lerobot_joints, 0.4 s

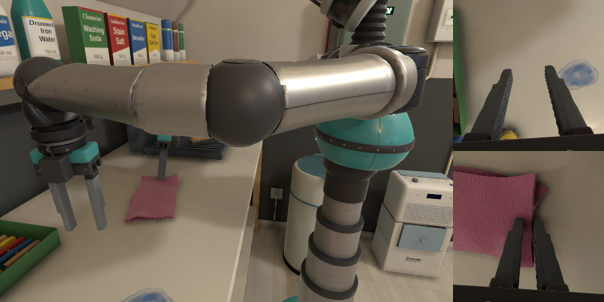R joints 74 21 -84 63 82 -71 -153, 533 -51 20, 11 22 -97, 25 -95 -19, 13. L joints 87 50 -84 65 -90 92 -64, 490 333 121, -2 -5 -100, -98 -20 3, 41. Torso joints 288. Camera 190 658 391, 17 -92 -35, -98 -19 1
{"right_j1.pos": 74.1, "right_j2.pos": 21.3, "right_j3.pos": -83.6, "right_j4.pos": 63.3, "right_j5.pos": 82.0, "right_j6.pos": -70.7, "right_j7.pos": -153.0, "right_grip.pos": 16, "left_j1.pos": 86.6, "left_j2.pos": 50.1, "left_j3.pos": -84.2, "left_j4.pos": 64.7, "left_j5.pos": -90.2, "left_j6.pos": 92.3, "left_j7.pos": -63.9, "left_grip.pos": 51, "t1.pos": 288.3}

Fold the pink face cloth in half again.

{"right_j1.pos": 80.0, "right_j2.pos": 17.2, "right_j3.pos": -84.6, "right_j4.pos": 68.5, "right_j5.pos": 79.5, "right_j6.pos": -78.3, "right_j7.pos": -143.5, "right_grip.pos": 5, "left_j1.pos": 86.6, "left_j2.pos": 50.1, "left_j3.pos": -84.2, "left_j4.pos": 64.7, "left_j5.pos": -90.1, "left_j6.pos": 92.3, "left_j7.pos": -63.9, "left_grip.pos": 51, "t1.pos": 288.2}
